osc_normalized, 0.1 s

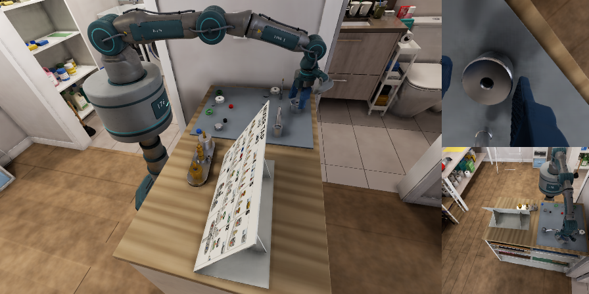R 802 97 57, 0 0 -100, 52 -85 0, 67. Base. Camera 694 -761 615, -23 68 -70, 97 24 -8

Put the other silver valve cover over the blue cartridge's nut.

[-0.004, 0.003, -0.040, 0.000, 0.000, 0.000, -0.49, 0.000, 0.000, 0.000]
